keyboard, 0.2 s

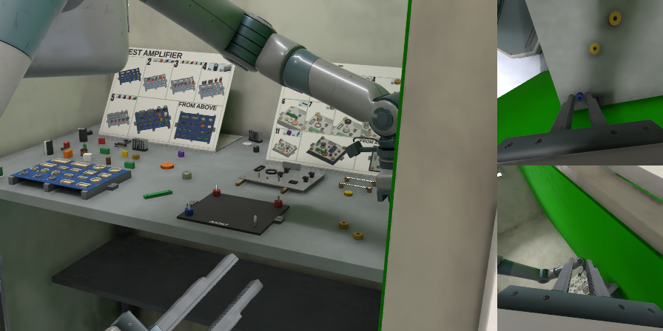R -8 343 618, 64 -46 61, 69 69 -21, 30. L 295 495 995, 15 99 -9, 47 1 88, 29. Base. Camera 512, 0 31 95, 100 -1 0

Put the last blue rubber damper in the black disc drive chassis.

L> x29
